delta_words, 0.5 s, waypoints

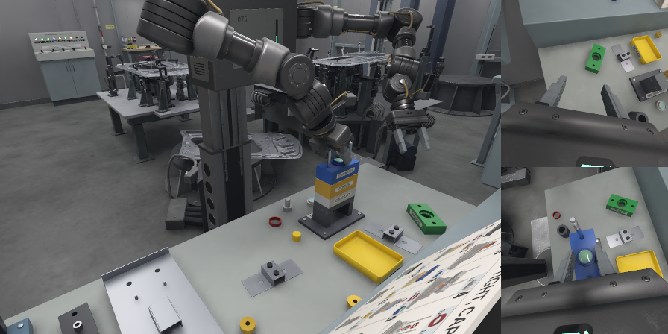R 223 327 704, 50 79 36, 58 1 -81, 37. L 497 372 853, 9 71 -70, -99 0 -13, 66. Base. Camera 528, -1 45 89, 100 2 0

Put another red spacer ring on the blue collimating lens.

R up 30 tipaway 0 L left 25 down 15 away 15 cw 1 close 10 B500500500
